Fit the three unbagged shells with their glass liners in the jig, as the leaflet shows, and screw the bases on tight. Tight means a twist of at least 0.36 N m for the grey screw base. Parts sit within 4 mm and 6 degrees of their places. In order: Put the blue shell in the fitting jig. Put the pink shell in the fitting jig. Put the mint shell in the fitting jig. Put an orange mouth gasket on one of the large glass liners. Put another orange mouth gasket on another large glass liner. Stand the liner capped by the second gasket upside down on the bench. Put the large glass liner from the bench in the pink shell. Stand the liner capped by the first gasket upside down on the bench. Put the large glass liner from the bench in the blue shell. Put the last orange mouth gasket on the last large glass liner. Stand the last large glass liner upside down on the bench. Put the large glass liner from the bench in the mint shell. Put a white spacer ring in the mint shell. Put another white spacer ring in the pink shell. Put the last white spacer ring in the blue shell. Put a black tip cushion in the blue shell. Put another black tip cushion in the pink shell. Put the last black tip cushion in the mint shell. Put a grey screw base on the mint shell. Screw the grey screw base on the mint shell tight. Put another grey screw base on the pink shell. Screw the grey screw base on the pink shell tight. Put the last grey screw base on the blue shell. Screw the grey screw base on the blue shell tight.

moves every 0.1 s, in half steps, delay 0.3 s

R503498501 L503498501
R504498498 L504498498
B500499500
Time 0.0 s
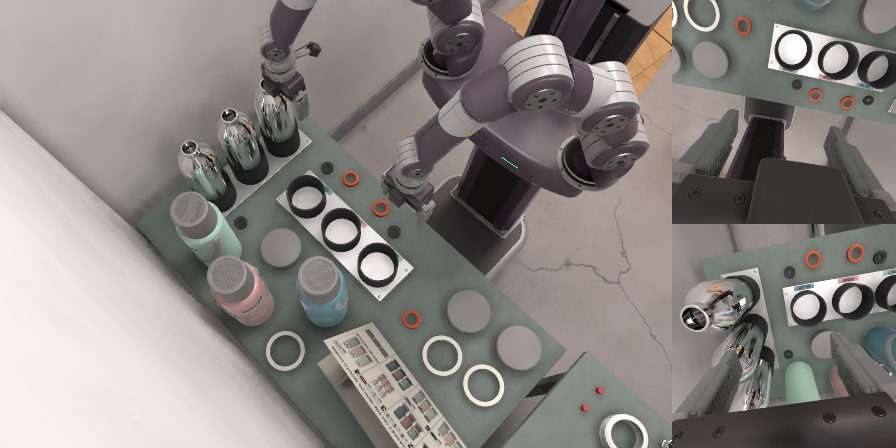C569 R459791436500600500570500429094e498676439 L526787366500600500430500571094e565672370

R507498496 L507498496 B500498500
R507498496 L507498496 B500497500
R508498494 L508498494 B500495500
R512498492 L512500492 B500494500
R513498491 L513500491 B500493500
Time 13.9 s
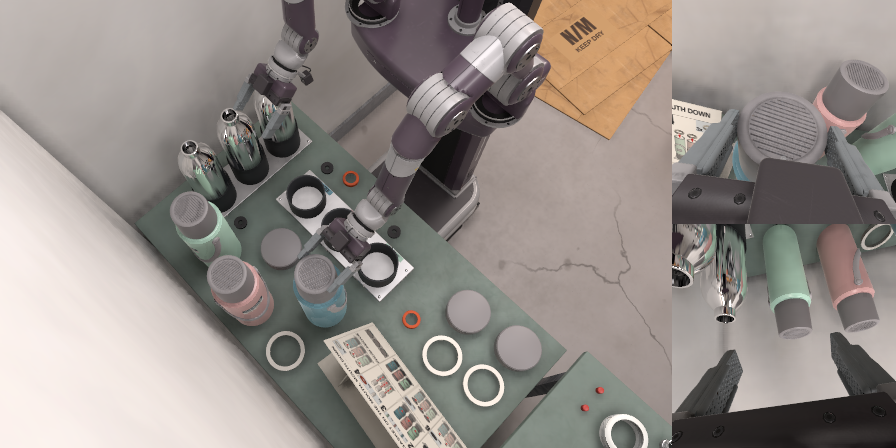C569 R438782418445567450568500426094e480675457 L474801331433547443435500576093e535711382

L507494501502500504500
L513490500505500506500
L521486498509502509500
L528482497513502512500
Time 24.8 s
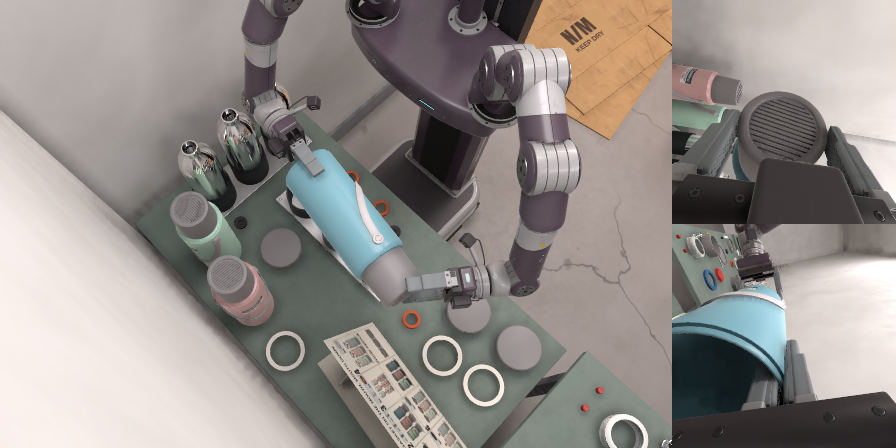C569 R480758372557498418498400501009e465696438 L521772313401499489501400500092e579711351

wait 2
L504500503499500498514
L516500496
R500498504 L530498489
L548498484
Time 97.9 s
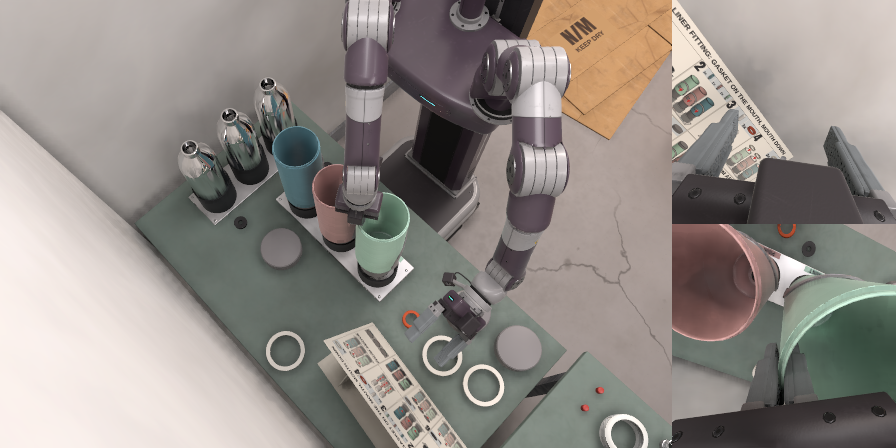C569 R499801363497600501597503476009e505696414 L531794287430532437435435539094e574712352

R500506504 L510536520501492470500
R502506504 L511536521503494471496
R502506504 L508534525505496470500
R502504504 L509534531506498472492
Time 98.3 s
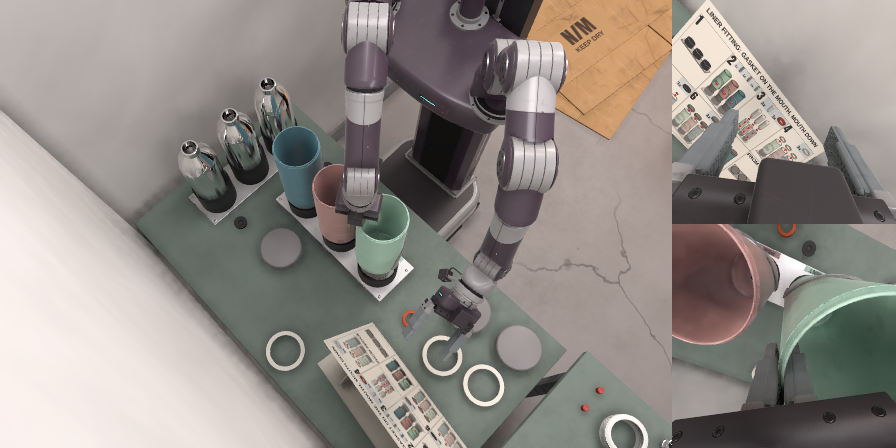C569 R499804363497600501597503476009e505698413 L533803290442546433420451536094e570712354

R500504504 L514532540506500472500
R499506503 L520530548507502470495
R499508503 L521528554509502469500
R500506504 L520528557509502469494
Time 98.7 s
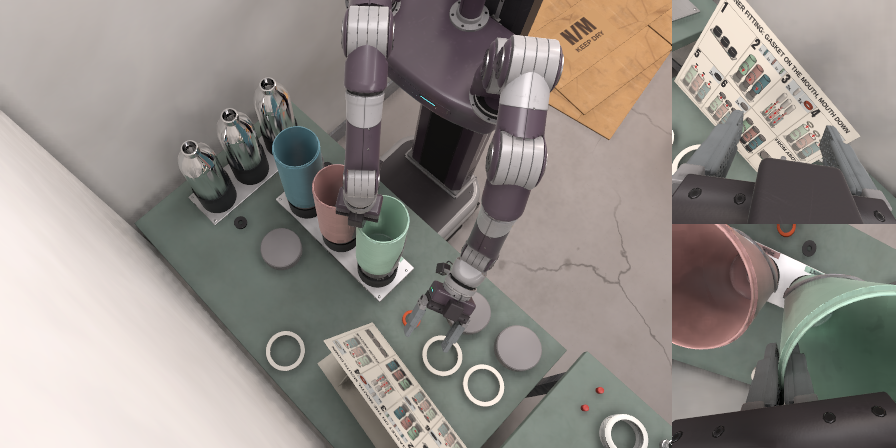C569 R499805364497600501597503476009e505699413 L535811295455559433411469532084e565712356

R500506504 L519530555512504471500
R500506504 L517532550515504472497
R499506503 L511536539518502477500
R499506503 L505538531520502481500
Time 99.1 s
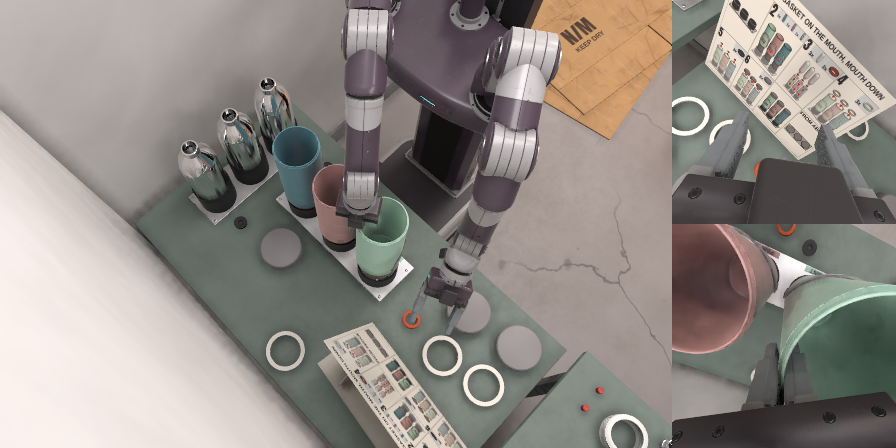C569 R499808364497600501597503476009e505700412 L539818306469571437406488532073e562710359

R502506504 L504542525521502485500
R502506504 L502548521522500486500
R500506504 L503550519522500486500
R500506504 L504556521525500487500
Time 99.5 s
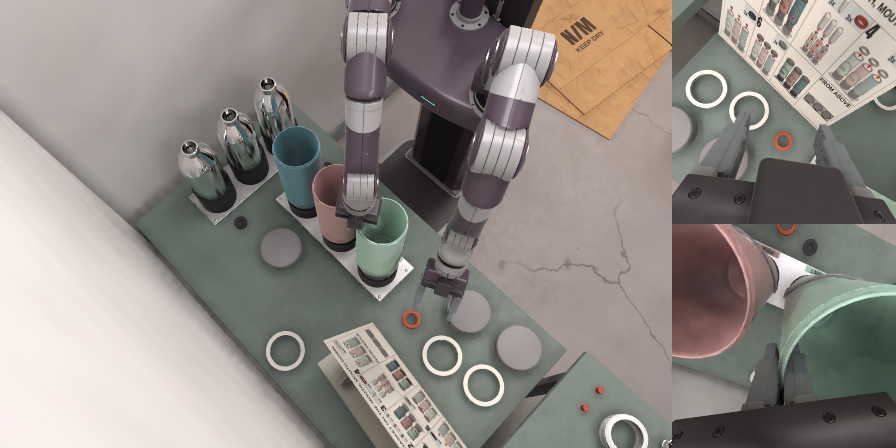C569 R499810364497600501597503476009e505702411 L542826314481583448406500534070e558711360

R500506504 L501560520528500488500
R502506504 L500560518529500490500
R501506502 L499560516528502493500
R501504502 L499558512526502494500
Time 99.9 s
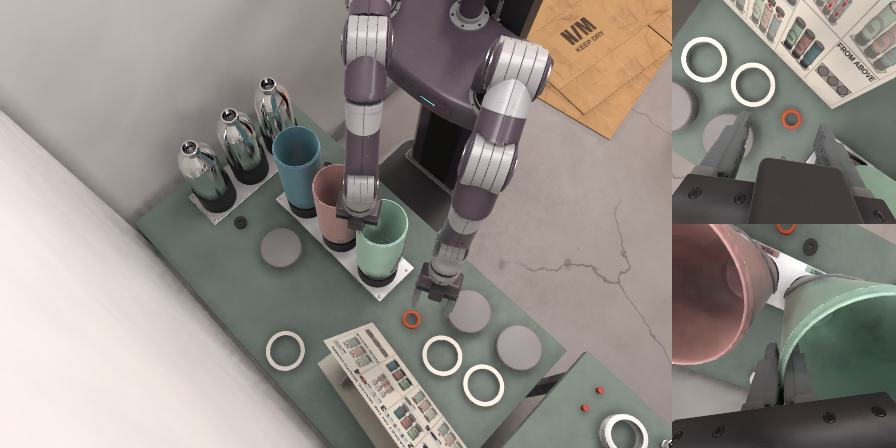C569 R499812364497600500597503476009e505703411 L542838318489592463406503535070e555718356

R500502504 L500548509521502496500
R500502504 L500532509515500499500
R500498504500500500500 L500514504508500498500e494514476
L500504504502500499500
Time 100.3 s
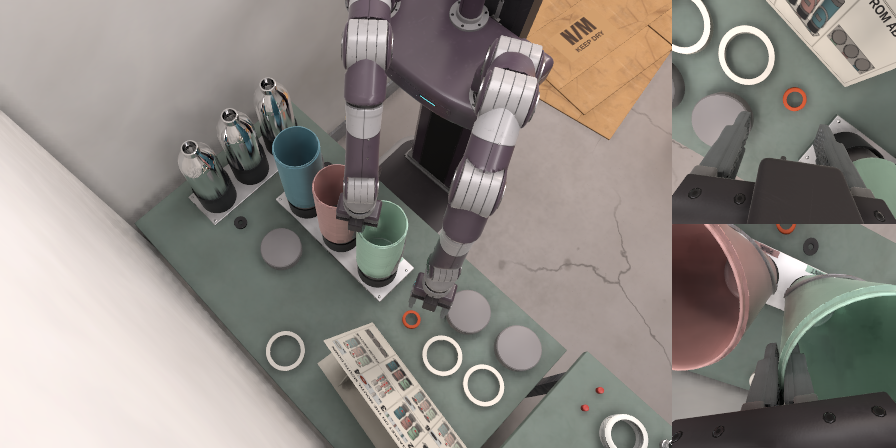C569 R499814364497600501597503476009e505705410 L542850321495598481407502536070e551728348

hold
hold
hold
hold
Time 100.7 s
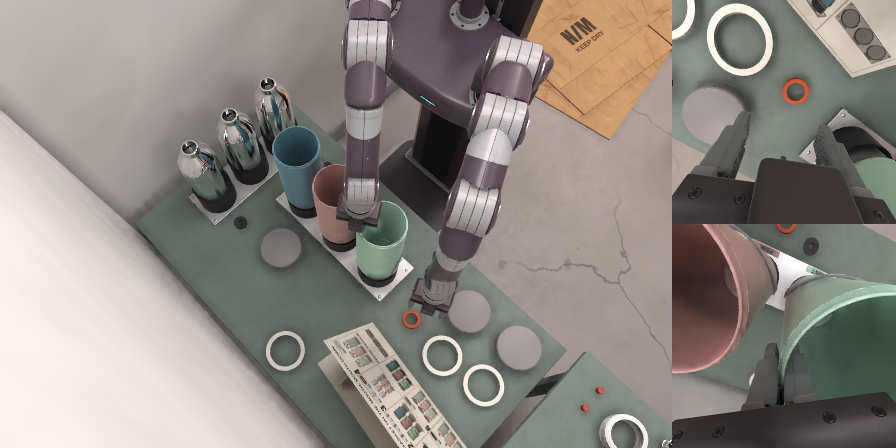C569 R499814364497600501597503476009e505705410 L542857322496600492407500536070e550732343

L501496502
L501496502
L501498502
hold
hold
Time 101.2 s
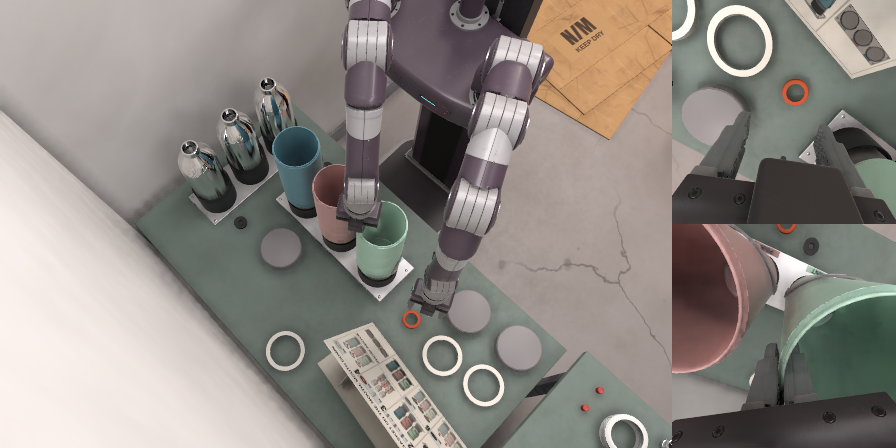C569 R499814364497600501597503476009e505705410 L542857322496600491407500536070e550732343

hold
R502500504
R502502504
R500502504
R499502503
R499502503
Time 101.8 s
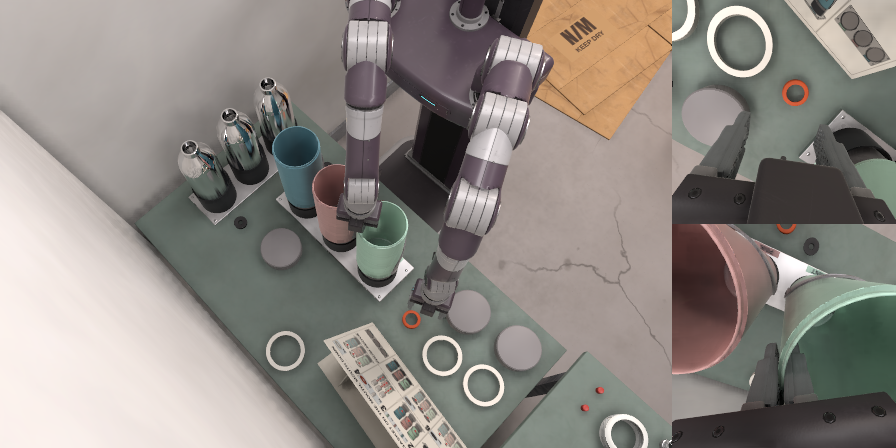C569 R499815364497600501597503476009e505705410 L542857321496600491407500536070e550732343

R502502504
R502502504
R499504503
R499504503
